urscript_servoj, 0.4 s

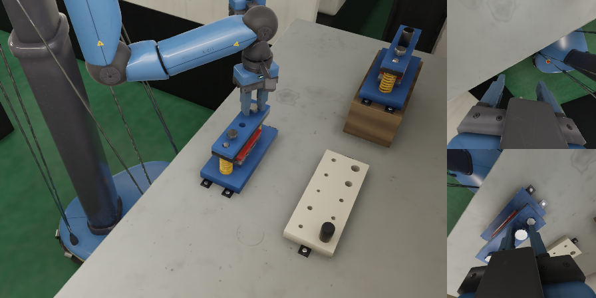R joints -5 -5 112 0 -107 -104, 397 -185 133, 0 0 -100, 94 34 0, 33. L joints -15 0 109 0 -109 -60, 418 126 147, 0 0 -100, -97 -25 0, 68. Torso joints 823. Base. Camera 249 -937 789, 7 68 -73, 100 -9 0
servoj([-0.0943, -0.0914, 1.9477, 0.0016, -1.8605, -1.8220]) # right
rq_move(166) # right
servoj([-0.2606, 0.0022, 1.8947, -0.0027, -1.9001, -1.0547]) # left
rq_move(71) # left
set_torso([0.823])
set_base([0.000, 0.000, 0.0000])

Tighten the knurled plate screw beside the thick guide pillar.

servoj([-0.0970, -0.0971, 1.9545, -0.0018, -1.8542, -2.3808]) # right
rq_move(220) # right
set_base([0.000, 0.000, 0.0004])
